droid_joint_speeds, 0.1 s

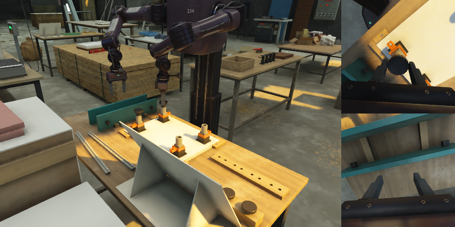R joints 87 86 -120 122 -61 -17 -133, 303 -360 150, 0 0 -100, 96 -27 0, 68. L joints 78 -10 -115 106 -71 -17 155, 213 -77 136, 0 1 -100, 77 64 0, 47. Torso joints 879. Base. Camera 1128 744 625, -70 -58 -42, -65 76 1

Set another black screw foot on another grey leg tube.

[0.00, 0.00, 0.00, 0.00, 0.00, 0.00, 0.00, 0.38, 0.00, 0.00, 0.00, 0.00, 0.00, 0.00, 0.00, 0.39, 0.000, 0.000, 0.000, 0.00]
